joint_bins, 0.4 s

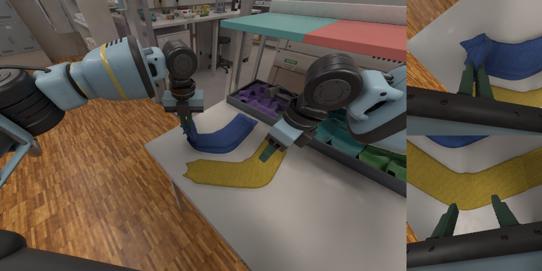R joints 121 38 -77 110 90 -94 22, 499 -135 894, 9 11 -99, 76 -64 0, 60. L joints 127 26 -87 86 93 -94 67, 573 118 883, 1 -1 -100, 13 -99 1, 6. Torso joints 307. Base. Head 9 46. Camera 224 12 1209, 69 10 -72, 15 -99 0

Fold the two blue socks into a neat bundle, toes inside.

128 128 128 128 128 128 128 138 134 100 134 94 123 130 161 18 128 128 128 128 128 128
